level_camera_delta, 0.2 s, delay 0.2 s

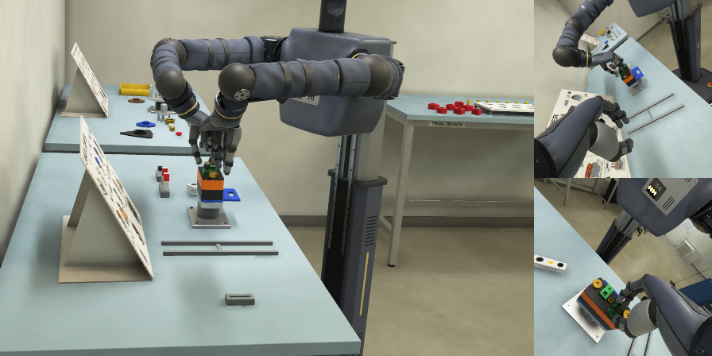R -121 471 1850, 1 100 -1, 91 -1 42, 21, tips 15 29 124, 24 65 125, 7 65 125, -10 40 66, -21 39 60. L -59 402 1537, 0 100 0, 30 0 -96, 26, tips 14 -26 124, 24 -67 125, 6 -67 125, -10 -40 66, -22 -39 60. Base. Camera 1490, 2 27 96, 100 -8 0

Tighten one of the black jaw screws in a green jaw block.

R500508500500443501501t500500500i500500500m500500500r500500500l500500500 L500500500500500500501t500500500i500500500m500500500r500500500l500500500
